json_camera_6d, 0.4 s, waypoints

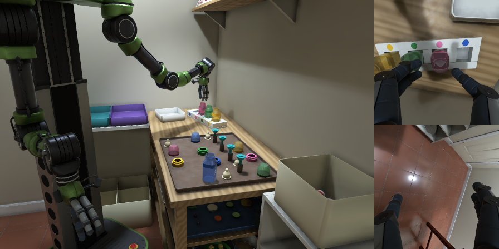R -269 288 683, 46 86 -24, 50 -47 -73, 126, tips 0 -75 146, 12 74 147, -12 74 147. L 106 -185 1748, 0 95 30, -33 -28 90, 55, tips 0 37 145, 12 -36 147, -12 -35 146. Base. Camera 1350, 0 -95 -32
{"right": {"position": [-0.269, 0.288, 0.683], "rotation": [0.732, -0.214, 0.646, 0.503, -0.470, -0.726], "gripper": 0.126, "thumb": [0.000, -0.075, 0.146], "index": [0.012, 0.074, 0.147], "middle": [-0.012, 0.074, 0.147]}, "left": {"position": [0.106, -0.185, 1.748], "rotation": [-0.945, 0.098, -0.311, -0.326, -0.281, 0.903], "gripper": 0.055, "thumb": [0.000, 0.037, 0.145], "index": [0.012, -0.036, 0.147], "middle": [-0.012, -0.035, 0.146]}, "base": [0.000, 0.000, 0.000]}

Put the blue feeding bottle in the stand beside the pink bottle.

{"right": {"position": [-0.269, 0.288, 0.683], "rotation": [0.732, -0.215, 0.646, 0.503, -0.470, -0.726], "gripper": 0.126, "thumb": [0.000, -0.075, 0.146], "index": [0.012, 0.074, 0.147], "middle": [-0.012, 0.074, 0.147]}, "left": {"position": [0.103, -0.138, 1.585], "rotation": [-0.990, 0.042, -0.136, -0.143, -0.295, 0.945], "gripper": 0.056, "thumb": [0.000, 0.038, 0.145], "index": [0.012, -0.036, 0.147], "middle": [-0.012, -0.035, 0.146]}, "base": [0.000, 0.000, 0.000]}
